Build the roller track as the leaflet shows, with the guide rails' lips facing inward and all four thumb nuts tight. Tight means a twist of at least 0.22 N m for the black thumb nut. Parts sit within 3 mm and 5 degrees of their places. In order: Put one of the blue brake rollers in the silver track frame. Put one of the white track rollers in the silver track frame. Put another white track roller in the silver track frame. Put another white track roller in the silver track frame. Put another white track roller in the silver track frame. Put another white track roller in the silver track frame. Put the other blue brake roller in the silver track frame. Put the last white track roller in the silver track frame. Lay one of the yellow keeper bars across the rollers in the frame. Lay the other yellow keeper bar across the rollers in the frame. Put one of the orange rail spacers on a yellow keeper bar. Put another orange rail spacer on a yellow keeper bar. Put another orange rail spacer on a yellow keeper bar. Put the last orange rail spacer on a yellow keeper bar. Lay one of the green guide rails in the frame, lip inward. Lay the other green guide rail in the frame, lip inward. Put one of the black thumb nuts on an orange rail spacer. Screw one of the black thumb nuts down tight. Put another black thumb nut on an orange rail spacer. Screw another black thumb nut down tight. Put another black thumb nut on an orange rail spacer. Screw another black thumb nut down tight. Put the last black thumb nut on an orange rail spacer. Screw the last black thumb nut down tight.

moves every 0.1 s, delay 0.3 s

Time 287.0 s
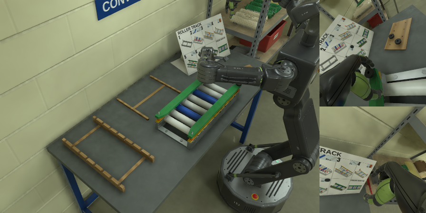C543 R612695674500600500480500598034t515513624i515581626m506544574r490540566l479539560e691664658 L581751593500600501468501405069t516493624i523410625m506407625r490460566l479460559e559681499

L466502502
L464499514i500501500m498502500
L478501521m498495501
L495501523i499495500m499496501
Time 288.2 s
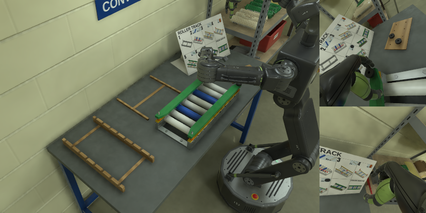C543 R612696674500600500480500598034t515513624i515581626m506544574r490540566l479539560e691665658 L581752592500600501468501405069t515493624i524410625m507408626r490460566l479460559e559680499

L465500501m499508499
L463501513m498504500
L477502521m498498501
L495501523m499497501
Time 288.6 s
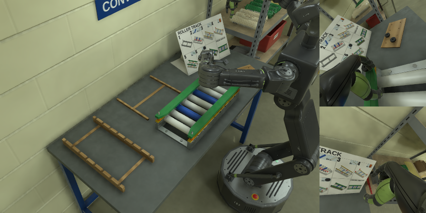C543 R611695673500600500480500598034t515513624i515581626m506544574r490540566l479539560e691665658 L571751588501600501467501406061t515493624i525416625m508419624r490460566l479460559e559683493

L511500520i499494500m499496501e501496521
L524499510i500493500e501492514
L536498497i501493500e501489507
L539499486i504496500
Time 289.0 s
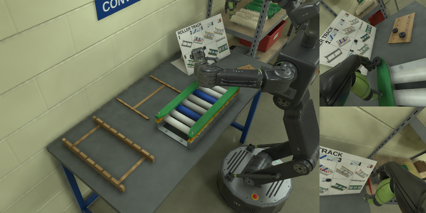C543 R610696673500600500480500598034t515513624i515581626m506544574r490540566l479539560e690665658 L569752597501600500468501405062t515493624i521417625m506415626r490460566l479460559e559684501

L525499478
L509499474i501503500m502507499
L496497473i500503500m501509499
L490494480499495500500i500503500m500510499
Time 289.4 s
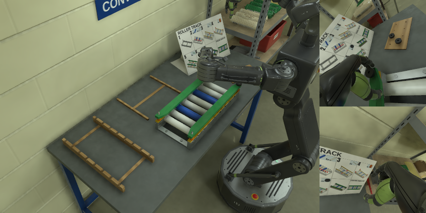C543 R612696674500600500480500598034t515513624i515581626m506544574r490540566l479539560e691665658 L581752592500600500468501405069t515493624i524410625m507407626r490460566l479460559e559680499

L494491495499483500500m499504500
L499490507499474500500m499499500
L502489511500471500500e501493511
L502492512500468500500e500500515
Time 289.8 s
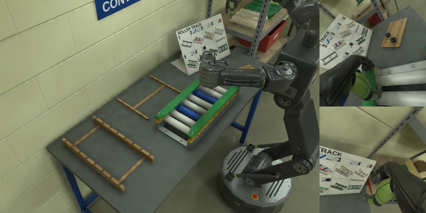C543 R611696673500600500480500598034t515513624i515581626m506544574r490540566l479539560e691665658 L578749586501600500484500401063t515493624i524413625m507416625r490460566l479460559e559678492

L501496512500465500500m500499500e499507520
L500498513501462500500e501506530
L499500515501456500500
L500499518500451500500
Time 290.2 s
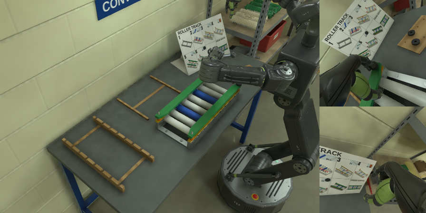C543 R611696673500600500480500598034t515513624i515581626m506544574r490540566l479539560e691665658 L578747591501600500532499405064t515493624i524413625m506414625r490460566l479460559e559677498

L500499519500448500500e513506560
L500500517500448501500e518505560
L501504512499449501500e522510557
L502508506499454500500e521514546
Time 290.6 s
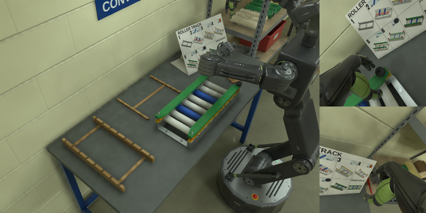C543 R611696673500600500480500598034t515513624i515581626m506544574r490540566l479539560e691665658 L577747598501600501582500442064t515493624i524414625m506414625r490460566l479460559e562680518

L501510501499472500500
L500510499500490500500
L500507497
hold
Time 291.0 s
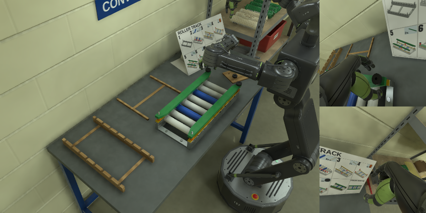C543 R611696674500600500480500598034t515513624i515581626m506544574r490540566l479539560e691665658 L578750603500600500600500500064t515493624i524414625m506414625r490460566l479460559e569684536

hold
hold
Lt500495500i500506500m500505500
hold
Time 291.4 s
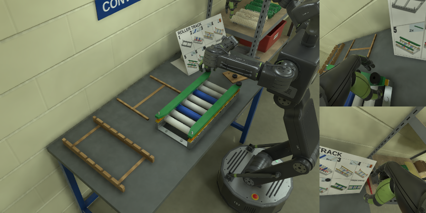C543 R611696673500600500480500598034t515513624i515581626m506544574r490540566l479539560e691665658 L577752602500600501600500502064t515493624i524414625m506414625r490460566l479460559e569685536

Lt500495500i500506500m500505500
Lt500496500i500505500m500505500
Lt500496500i500505500m500505500
Lt500496500i500505500m500505500
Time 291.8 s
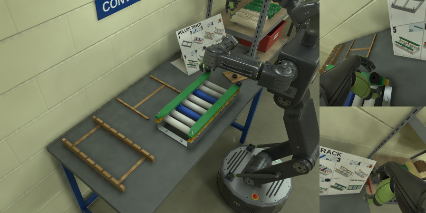C543 R611696673500600500480500598034t515513624i515581626m506544574r490540566l479539560e691665658 L577752602500600501600500502053t515488624i524420625m506420625r490460566l479460559e569685536

L500499499t500496500i500505500m500504500
Lt500496500i500505500m500504500
Lt500496500i500505500m500504500
Lt500496500i500505500m500504500
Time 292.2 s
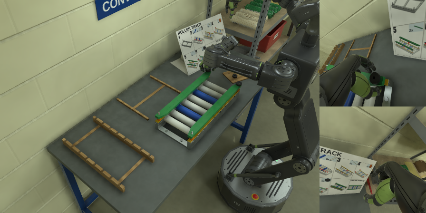C543 R611696673500600500480500598034t515513624i515581626m506544574r490540566l479539560e691665658 L577752602500600501600500502043t515484624i524426625m506425625r490460566l479460559e569685536

Lt500496500i500505500m500504500
Lt500496500i500505500m500504500
Lt500496500i499500500m500504500
Lt500495500i500499500m500504500
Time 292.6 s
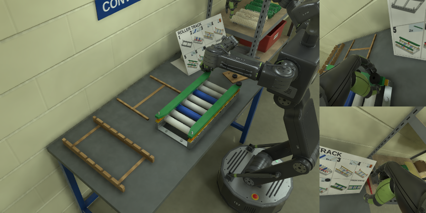C543 R611696673500600500480500598034t515513624i515581626m506544574r490540566l479539560e691665658 L577752602500600501600500502032t515478624i524432625m506431625r490460566l479460559e569685536

Lt500499500i500501500m501500500
Lt501490497i499508498m500504498r500500499l500500499
Lt502481494i498511497m500509496r500500497l500500497
Lt501484496i499509498
L500498499500504500500t501482495i499510497m500509497r500500497l501500497
L501498499500518500500r500500497
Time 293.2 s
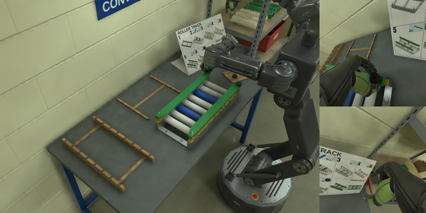C543 R611696673500600500480500598034t515513624i515581626m506544574r490540566l479539560e691665658 L577752602500600501600500502027t515475624i524433625m506433625r490460565l479460559e569685536

L501498499500532500500t502480494i498511497m499510496l501499498
L501498499500543500500r500500497l500500498e485492468
L501498499500549500500t501479494m500511496l500500498e484489461
L501498499501551499500r500499497l500500498
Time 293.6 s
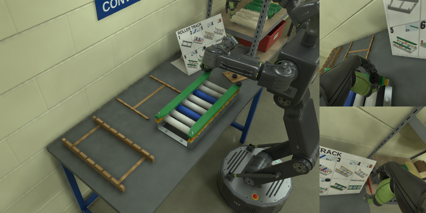C543 R611696673500600500480500598034t515513624i515581626m506544574r490540566l479539560e691665658 L577752602500600500597500477025t515474624i524434625m506433625r490460561l479460555e566684531

L501498499501551499500t501476492i498513496m500512496l500499498e489494462
L501498499501547500500t501474491i498514496m499513495
L501499499500543500500t500474491r499499498l500499499e497486481
L501499499500538500500t498474491l500499499
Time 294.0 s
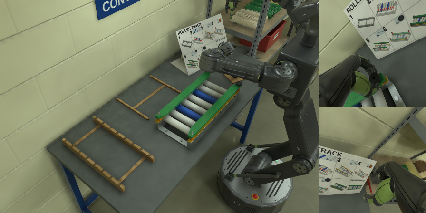C543 R611696673500600500480500598034t515513624i515581626m506544574r490540566l479539560e691665658 L578752602501600500556499417024t517474624i524434625m506434625r490459558l479460552e561681515

L501498499501533499500r500499499
L501498499501529499500
L501498500501520500500t495475491r500499499
hold
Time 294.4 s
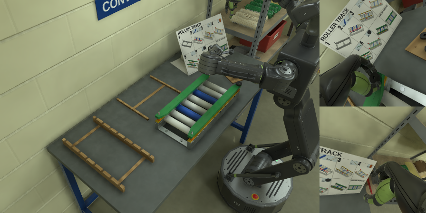C543 R611696673500600500480500598034t515513624i515581626m506544574r490540566l479539560e691665658 L577752602501600499503499400023t519473624i523434625m505435624r490458556l478458551e560676509

Lt492474491m501510496
hold
L502498499500502500500
L502498499500510500500t491474491
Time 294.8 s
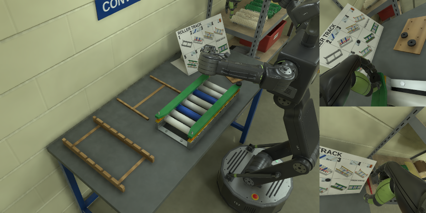C543 R611696673500600500480500598034t515513624i515581626m506544574r490540566l479539560e691665658 L577752602501600500486500401023t521473624i523434625m505436624r490457556l478458551e560677509

L502498499500520500500
L501498499500527500500t490474491
L501498499500530500500
L501498499501523500500e500516508
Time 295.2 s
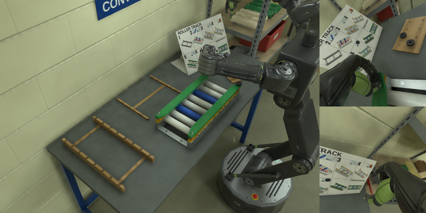C543 R611696673500600500480500598034t515513624i515581626m506544574r490540566l479539560e691665658 L577752602501600500477500403023t520473624i523434625m505436624r490457556l478458551e560680508

L501498499501512500500t488474490
hold
hold
L501499499500513501500t486474490i499514496
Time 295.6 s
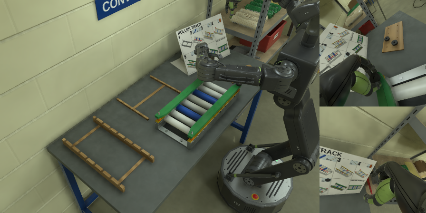C543 R611696673500600500480500598034t515513624i515581626m506544574r490540566l479539560e691665658 L577752602501600500446501416023t520473624i523434625m505436624r490457556l478458551e560686510

L501499499500525501500
L501499499500532500500
L501499499500536500500e509512530
L501499500500535500500
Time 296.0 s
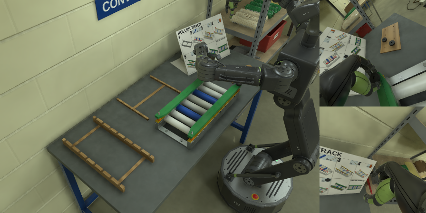C543 R611696673500600500480500598034t515513624i515581626m506544574r490540566l479539560e691665658 L578752602500600500433500426023t520473624i524434626m505435625r490457556l478458551e560689513

L501499500500531500500
L501499499500519500500
hold
hold
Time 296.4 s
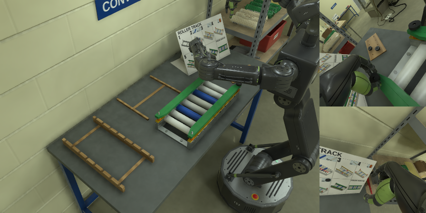C543 R611696673500600500480500598034t515513624i515581626m506544574r490540566l479539560e691664658 L578752602501600500408500460023t523473624i524434626m505436624r490457556l478458551e564693524

Lt489481493i499509497m501508497
Lt495494498i500503499m501503499
Lt500501500i500499500m500499500
Lt499503500i499497500m500496500
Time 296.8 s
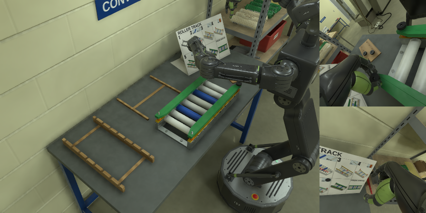C543 R611696673500600500480500598034t515513624i515581626m506544574r490540566l479539560e691664658 L578752602501600500405501470021t526472624i525435625m504436624r490457556l478458551e564693525

Lt498505500i499495500m500494500
Lt492512500i500487499m501487500r500500503l500502504
Lt489512501i500490500m502490501r500501503l500501503
Lt491507501i500495500m502494501r500502507l501502505
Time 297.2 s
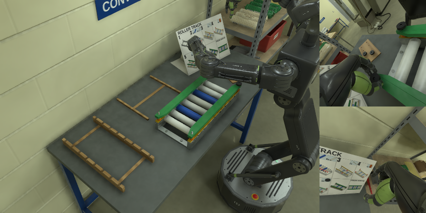C543 R611696673500600500480500598034t515513624i515581626m506544574r490540566l479539560e691664658 L578752602501600500404500471031t526477624i524430626m504431624r490457556l478458551e564693526

Lt495501500r500501504l500500503
Lt498498500l500500503
L500497498r500500502l500500502
L500486499
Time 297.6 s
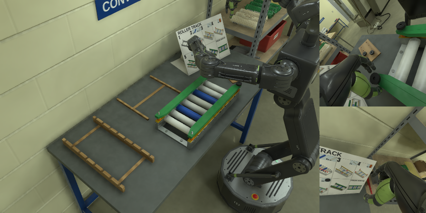C543 R611696673500600500480500598034t515513624i515581626m506544574r490540566l479539560e691664658 L578752602501600499404500471048t516486625i524423625m506422625r490459562l478460556e564693526

L503475500500499500500r500500502l501500501e499487501
L517479507500492500500r500500502l501500501e499486499
L532491516500483500500e500490500
L543503523500475500500l500501501
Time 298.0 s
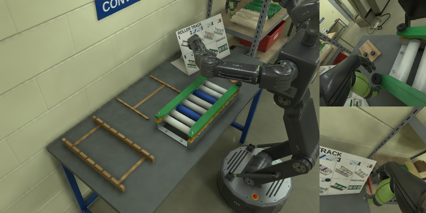C543 R611696673500600500480500598034t515513624i515581626m506544574r490540566l479539560e691665658 L578747603500600500404500471046t515484625i524423625m506422625r490459564l478460558e564690526

L549512527500470500500r500501501
L552516529501468500500
L551517529501469500500e513481525
L545515524501474500500e519472532
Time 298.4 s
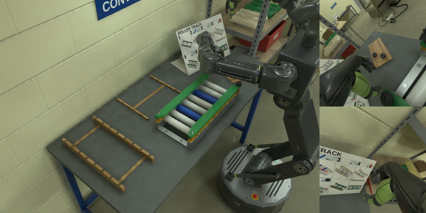C543 R611696673500600500480500598034t515513624i515581626m506544574r490540566l479539560e691665658 L597748614500600499423499436046t515484625i524423625m506422625r490460566l479461559e565687527

L539513520501478500500e525467535
L534514518501479500500e532467537
L530513516501480500500e533478535
L528513513501482500500e525498527
